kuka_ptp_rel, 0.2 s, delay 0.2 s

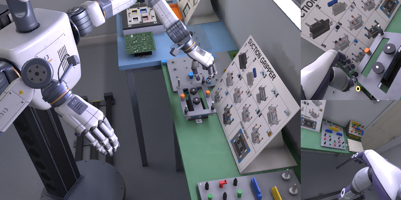R joints 89 63 -54 123 77 -99 54, 478 -262 1129, 0 0 -100, 100 0 0, 96, tips 15 -12 123, 21 106 124, 4 106 125, -13 107 122, -28 104 102. L joints 104 72 -115 114 56 -54 60, 545 345 908, 0 0 -100, -100 -9 0, 24, tips 15 -28 124, 24 -66 126, 6 -66 125, -10 -41 65, -21 -39 59. Torso joints 653. Base. Camera 934 -709 1754, -40 65 -64, 89 45 -10

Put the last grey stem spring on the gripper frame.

R: PTP_REL {A1 0.01, A2 -0.09, A3 -0.04, A4 -0.06, A5 -0.05, A6 -0.03, A7 0.01}
L: PTP_REL {A1 1.59, A2 2.21, A3 1.35, A4 3.35, A5 1.19, A6 -2.98, A7 -0.43}
L: GRIP(23.4)
